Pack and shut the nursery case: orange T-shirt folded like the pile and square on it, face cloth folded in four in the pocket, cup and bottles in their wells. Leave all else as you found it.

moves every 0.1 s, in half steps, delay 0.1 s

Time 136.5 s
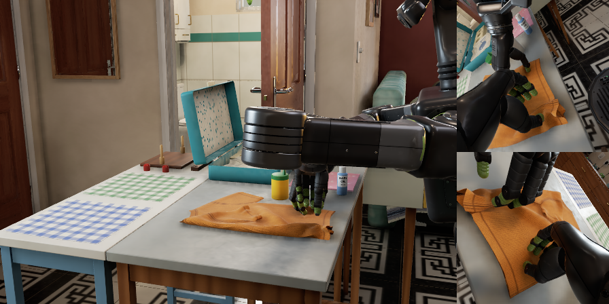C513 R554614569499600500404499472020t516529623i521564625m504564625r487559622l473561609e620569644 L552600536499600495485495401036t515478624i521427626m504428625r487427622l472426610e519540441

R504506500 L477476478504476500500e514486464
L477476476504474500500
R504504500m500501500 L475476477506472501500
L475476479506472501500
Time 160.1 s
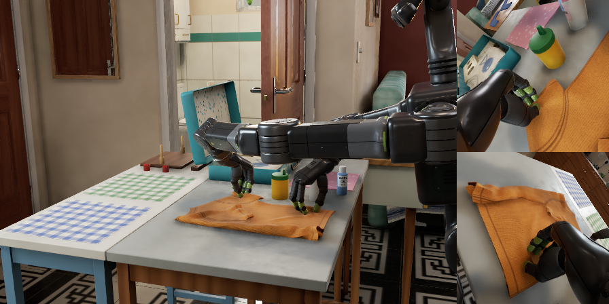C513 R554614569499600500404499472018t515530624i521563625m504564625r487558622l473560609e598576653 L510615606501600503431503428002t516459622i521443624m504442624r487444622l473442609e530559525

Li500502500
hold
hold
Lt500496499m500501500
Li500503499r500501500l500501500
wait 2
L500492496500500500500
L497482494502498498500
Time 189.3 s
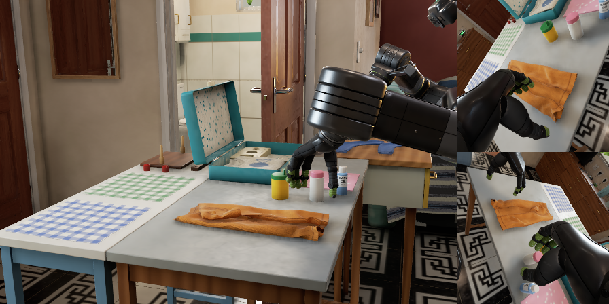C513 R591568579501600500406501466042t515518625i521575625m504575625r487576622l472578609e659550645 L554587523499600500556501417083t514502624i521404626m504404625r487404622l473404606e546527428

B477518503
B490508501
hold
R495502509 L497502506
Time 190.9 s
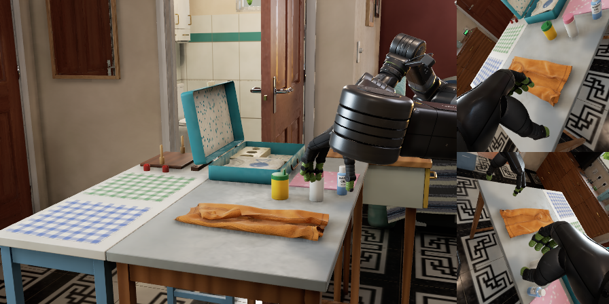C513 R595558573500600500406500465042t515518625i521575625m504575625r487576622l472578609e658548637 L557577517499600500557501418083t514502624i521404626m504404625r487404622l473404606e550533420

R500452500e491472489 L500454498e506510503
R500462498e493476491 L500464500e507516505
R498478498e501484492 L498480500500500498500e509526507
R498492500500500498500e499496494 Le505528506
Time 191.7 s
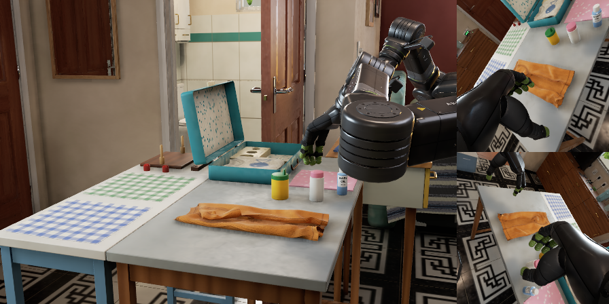C513 R594550573501600500406501465042t515518625i521575625m504575625r487576622l472578609e657543635 L557570517500600500557500418083t514502624i521404626m504404625r487404622l473404606e552538422

hold
R502498496
R501500494498502498500
R501500490494504497500
R502500486487506495500
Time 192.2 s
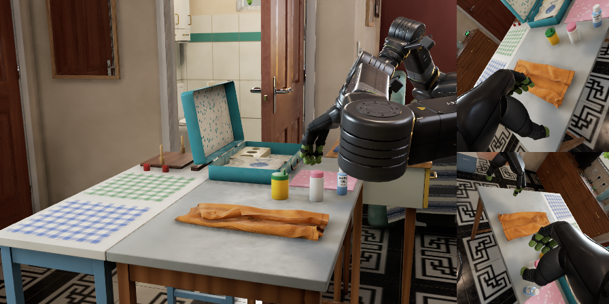C513 R594551572502600498406501466042t515518625i521575625m504575625r487576622l472578609e657543635 L557570517500600500557500418083t514502624i521404626m504404625r487404622l473404606e552538422

R502500480483508494500
R503502475481512490500e500498500
R503502470477514489500e498498500
R502500468474516485500e498498500
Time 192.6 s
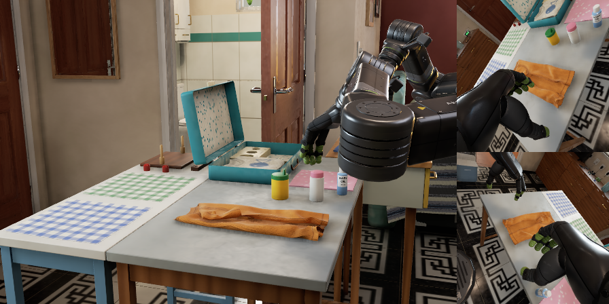C513 R595551567508598484404503473042t515518625i521575625m504575625r487576622l472578609e656543635 L557570517500600500557500418083t514502624i521404626m504404625r487404622l473404606e552538422

R502500464470518481500e494504499
R503500459465520480500e496502498
R503500457463524476500e496504498
R503496455461526472500e494504499
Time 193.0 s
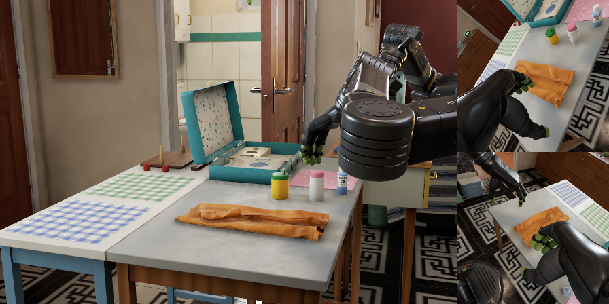C513 R596551558518590461402513485042t515518625i521575625m504575625r487576622l472578609e655544635 L557570517500600500557500418083t514502624i521404626m504404625r487404622l473404606e552538422

R502494451458528467500e492502499
R502496451457530463500e492504499
R500490452455532459500e492504499
R500488452455536455500e494504497
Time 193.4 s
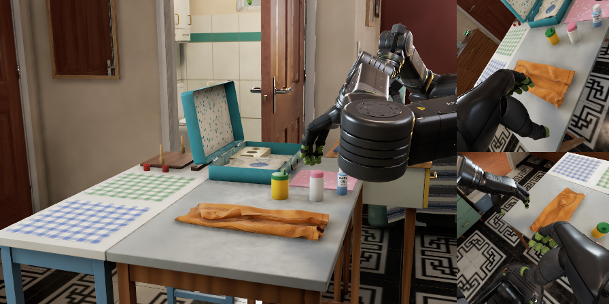C513 R596550549526572435405532497042t515518625i521575625m504575625r487576622l472578609e654545634 L557570517500600500557500418083t514502624i521404626m504404625r487404622l473404606e552538422

R499486452454536449500e492506497
R497484454453538443500e492504497
R495486456453540437500e492506499
R491486461454540433500e492506499
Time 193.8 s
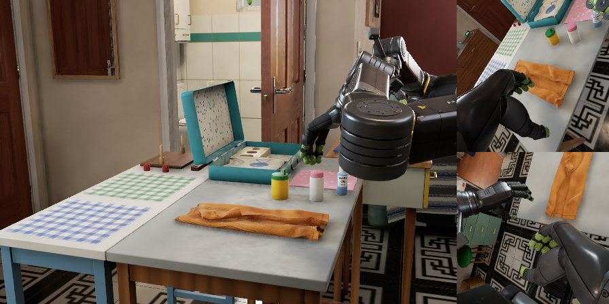C513 R595545538524530408428569504042t515518625i521575625m504575625r487576622l472578609e652546634 L557570517500600500557500418083t514502624i521404626m504404625r487404622l473404606e552538422

R488486463456540429500e490506497
R484486466455540423500e490504497
R482490470456542418500e492506497
R481494474458540414500e492506497
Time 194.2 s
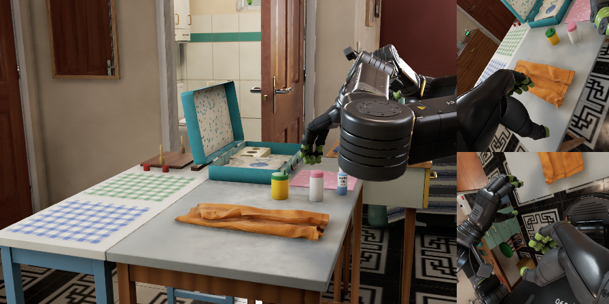C513 R591541531502492400473596492042t515518625i521575625m504575625r487576622l472578609e649547633 L557570517500600500557500418083t514502624i521404626m504404625r487404622l473404606e552538422

R479498476459538410500e490506497
R477502478461538406500e489506495
R478508480463536402500e489506495
R480512482465534401500
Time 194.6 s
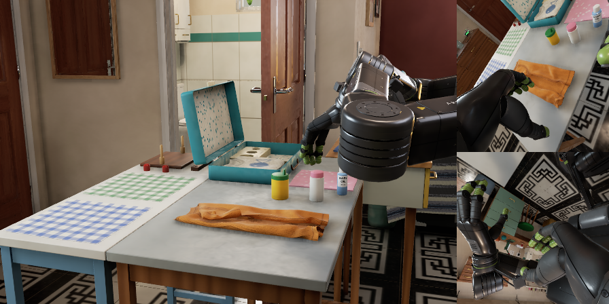C513 R584542527464476410530589465042t515518625i521575625m504575625r487576622l472578609e647548632 L557570517500600500557500417083t514502624i521404626m504404625r487404622l473404606e552538422

R480516484464532397500
R478510486458532396500
R471500489445538390500
R461490496435544393500e506510499
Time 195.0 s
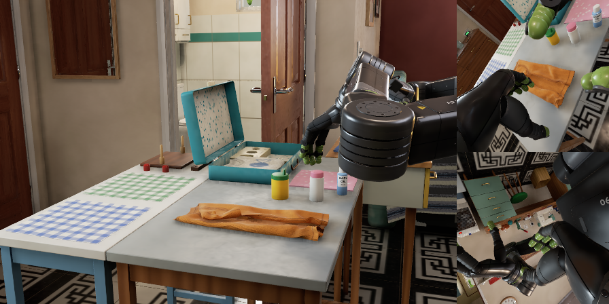C513 R578545525431491428566533433042t515518625i521575625m504575625r487576622l472578609e646550631 L557570517500600500557500418083t514502624i521404626m504404625r487404622l473404606e552538422

R453486507434546403500e508506501
R446492518438548415500
R445502526445548428500
R448516534452548435500
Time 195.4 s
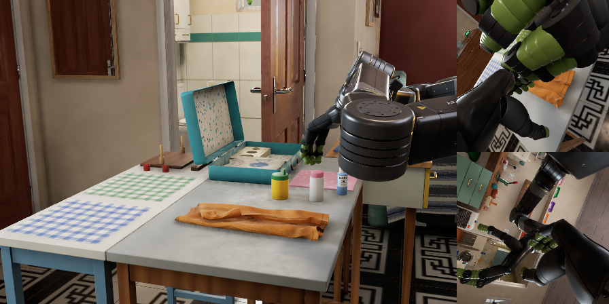C513 R567545529413516454538463415042t515518625i521575625m504575625r487576622l472578609e647552631 L557570517500600500557500418083t514502624i521404626m504404625r487404622l473404606e552538422

R452526540457548439500
R461538543461546442500
R469548544463546444500
R477556545468544445500
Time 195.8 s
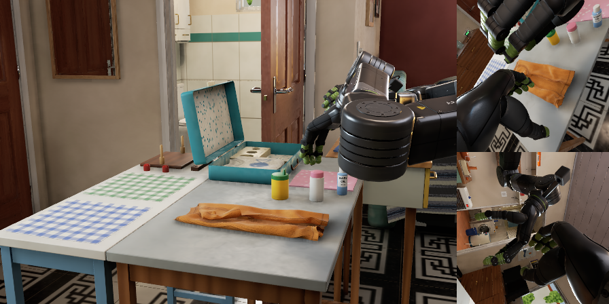C513 R558553538414543474489434426042t515518625i521575625m504575625r487576622l472578609e648553631 L557570517500600500557500418083t514502624i521404626m504404625r487404622l473404606e552538422

R485562542472542447500
R493566543474542449500
R503566540476540452500
R510564537481538454500
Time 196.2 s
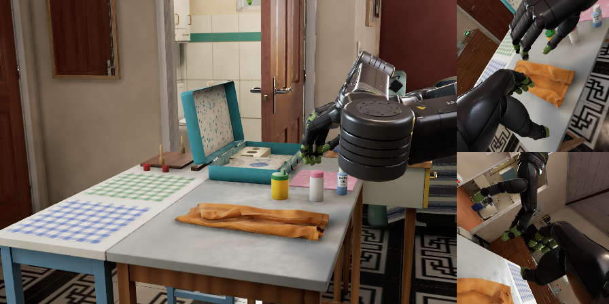C513 R556568547429569486446433449042t515518625i521575625m504575625r487576622l472578609e649555631 L557570517500600500557500418083t514502624i521404626m504404625r487404622l473404606e552538422

R514562535485534457500
R518556530487532461500e498498500
R521552528490528465500e500498502
R525546525493526471500
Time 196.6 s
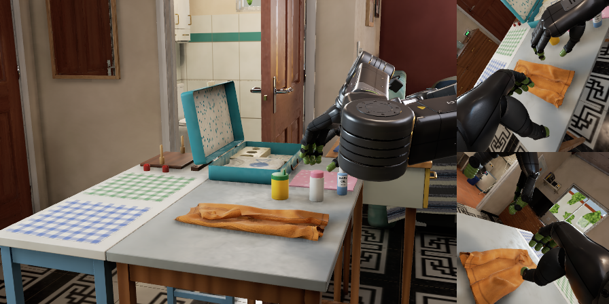C513 R560579553446584492422446468042t515518625i521575625m504575625r487576622l472578609e650556631 L557570517500600500557500418083t514502624i521404626m504404625r487404622l473404606e552538422

R525542521493524475500
R522534518496520478500
R520528514496516480500
R517522512498512484500
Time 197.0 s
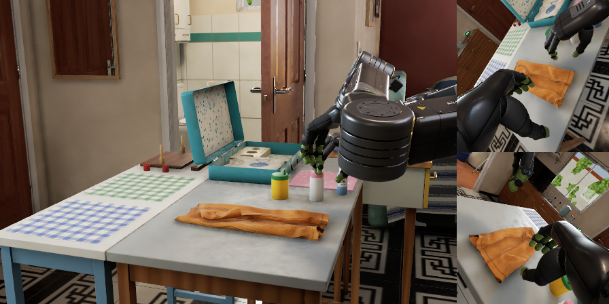C513 R565589558462592495409462485042t515518625i521575625m504575625r487576622l472578609e650557631 L557570517500600500557500418083t514502624i521404626m504404625r487404622l473404606e552538422

R513514509499510488500e496494502
R509508505
R504502502500502496500
hold
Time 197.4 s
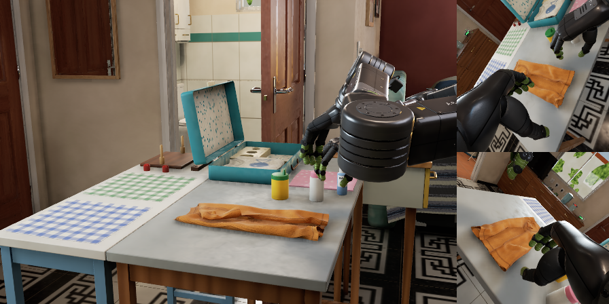C513 R567591560467594496406467489042t515518625i521575625m504575625r487576622l472578609e650556631 L557570517500600500557500418083t514502624i521404626m504404625r487404622l473404606e552538422

hold
R502498498i500501500m500501500l500501500 L502500498t501501500
R506500497500500502500t500495500i500505500m500505500r500505500l500505500 L502508498504498504500i500499500m500499500r500499500
R511504495t500497500i500503500m500503500r500503500l500503500 L500518496509496507500t500503500i500497500m500497500r500497500l499497499
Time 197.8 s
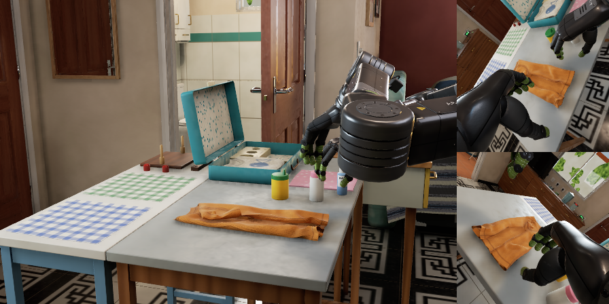C513 R567591560467594496406467489044t515517625i521577625m504577625r487577622l472579609e650556631 L557571517499600501557501418084t515503624i521404626m504404625r487403622l473404606e552539421

R513506492500502502500t500492500i500507500m500507500r500508500l500507500 L501526494511496509500
R513506490500502502500t500498500i500502500m500502500r500502500l500502500 L501530492511496509500t500502500i500498500
R513508492500500504500t500493500i500506500m500507500r500506500l500506500 L501534494513496509500t500502500i500498500m500498500r500498499l500498499
R513510492500500504500t500498500i500501500m500502500r500501500l500501500 L502536496513494511500t500503500i500497500m500497500r500497499l500498499
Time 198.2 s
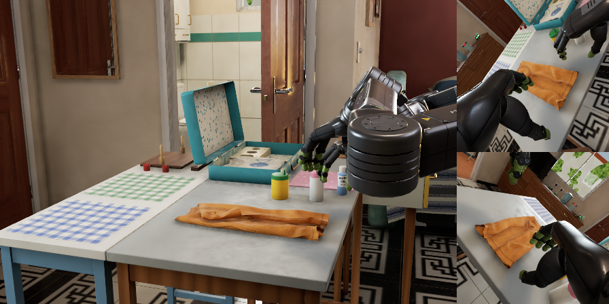C513 R570593558465594496407465490055t515512625i521582625m504582625r487583622l472585609e652558631 L557577516493599509559511420090t515506624i521400626m504401625r487400622l472401605e555544417

R513512492500502504500t500493500i500507500m500507500r500506500l501503500 L504540498513494511500l500498499
R509512491500502504500t500498500i500502500m500502500r500502500 L504542498516494512500t500502500m500497500r501497500l500498499
R509516493498502504500t500493500i500507500m500507500r500507500l500506499 L504546496516494512500t500501500i500499500
R507518493499500506500t500498500i500502500m500502500r500503500l500503499 L503544494516494512500t500502500i500498500m500497500r500497500l500498499
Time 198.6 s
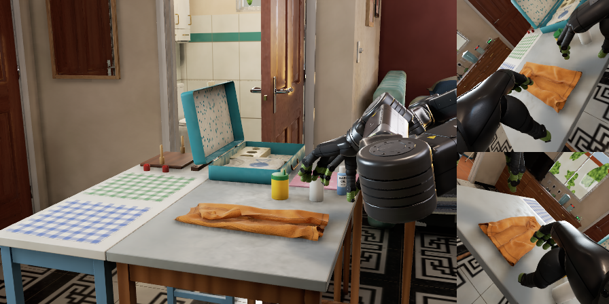C513 R572596557463593497408462491066t515507625i521587625m504588625r487588622l473589609e653562630 L557585516484597518561524424096t515509624i521398625m504398625r488397621l472398604e559553412

R505520493499502506500t500492500i500507500m500507500r500508500l500506498 L504546496513496511500
R503522494501502508500t500497500i500503500m500502500r500503500l500503499 L502548500514496513500t500502499i500498499l500498499
R503526494501502508500t500492500i500508500m500507500r500507500l500507497 L502550502514496513500
R503528492499502510500t500497500i500503500m500503500r500503499l500503499 L502548504514494513500m500499500r500499500e529542489
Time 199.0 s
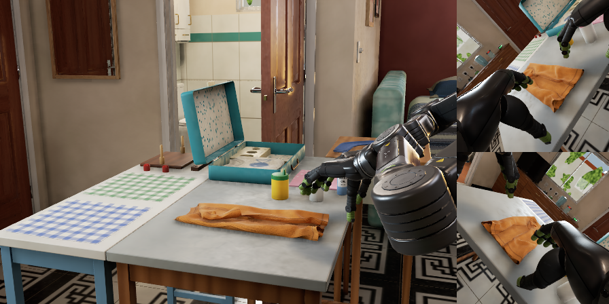C513 R572601556458591497410458492079t515500625i521594626m504593625r487594622l472595607e655566628 L557595516476593527561536429096t515511623i521396624m504396625r487395621l472396603e564562409

R503528490499502512500t500492500i500508500m500508500r500508499l500506497 L504546504514494513500i500499500e527540491
R501530492499502512500t500497500i500503500m500504500r500503500l499504498 L504546504514496513500
R501534494499504510500t500493499i500507499m500508500r500507500l500506497 L505548506511498511500t500501500i500499500m500499500r500499500
R499532494499504510500t500494499i500506499m500507500r500506500l500505497 L503546508511498509500
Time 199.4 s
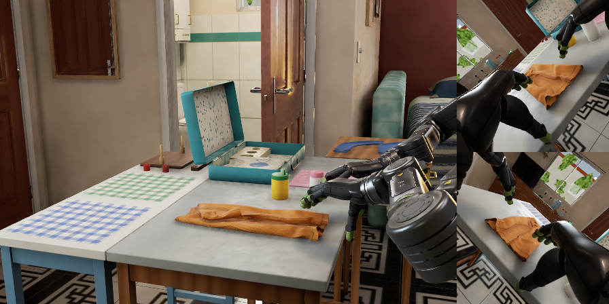C513 R572607554451587497413451494093t515493624i521600625m504600626r487601622l472601604e658572625 L557605517467588534559547435096t515511623i521394624m504395626r487394621l472396603e570570407

R499530492e505520489 L507542505509498507500
R499528494498500504500e503514492 L506538503507498505500
R496524496500500504500e501512494 L500528504
R494524499 L497526506502500504500
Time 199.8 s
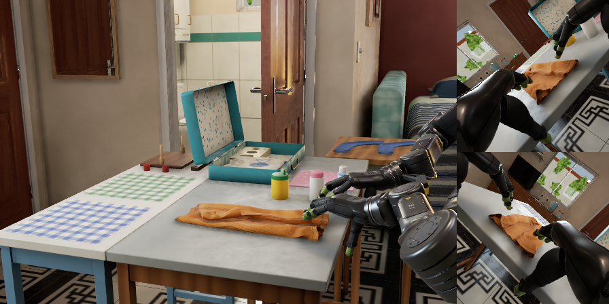C513 R572612553448585497415448495096t515488623i521604625m504606626r487606621l473602604e659575624 L558612519464585538558552438096t515512623i522394624m504394626r487393621l472396603e574575407

R490522501500500502500 L493522507502500504500
R488520503 L491520507502500502500
R488518503 L491516507
R488514501 L489516507502500502500
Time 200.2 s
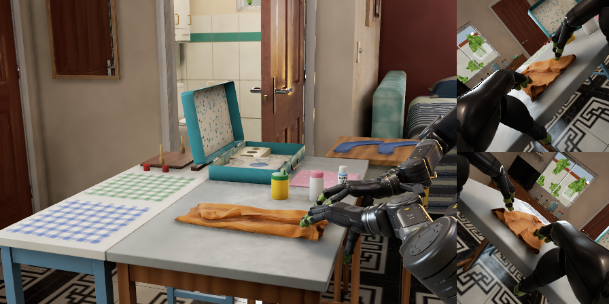C513 R570617553447585497416447495096t515488623i521604625m504606626r487606621l473602604e659578622 L556617520462584539557554438096t515512623i522394624m504394626r487393621l472396603e576579409

R486514502 L489514507
R486510502 L491512507
R492506501500500502500
hold
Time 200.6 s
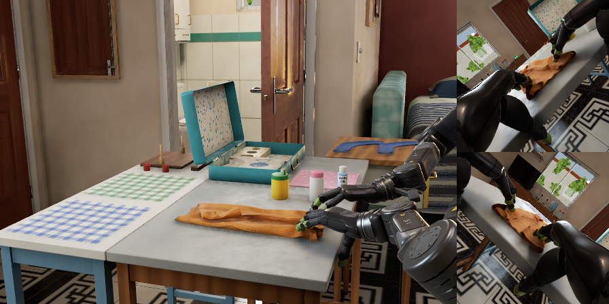C513 R567620554446584497416446495096t515488623i521604625m504606626r487606621l473602604e658579621 L554619522462584540557555439096t515512623i522394624m504394626r487393621l472396603e576580410

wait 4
L500500500
R500500502
L498500502
hold
